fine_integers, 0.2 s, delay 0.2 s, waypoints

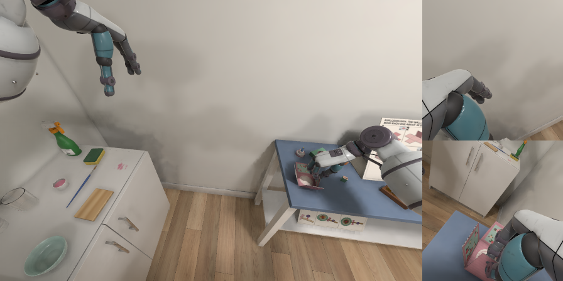R 633 -445 63, 0 -8 -100, 14 99 -7, 0, tips 22 49 152, 31 65 154, 7 65 154. L 600 290 495, 0 0 -100, -100 0 0, 119, tips 21 14 152, 30 -130 154, 6 -130 154. Base. Camera 188 7 666, 72 6 -69, 9 -100 0
63309,-44455,6310,2182,31242,-1185,0,2203,4902,15151,3085,6522,15360,664,6533,15394,60016,29035,49490,22204,-22209,7,11900,2135,1351,15194,2994,-12959,15360,581,-13010,15448,0,0,0

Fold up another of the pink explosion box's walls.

62540,-44842,6705,4909,30999,-496,0,2378,6453,14607,2947,5191,14768,687,5725,14989,60109,28979,49469,22220,-22213,-8,11900,2135,1351,15194,2994,-12959,15360,581,-13010,15448,6,13,2
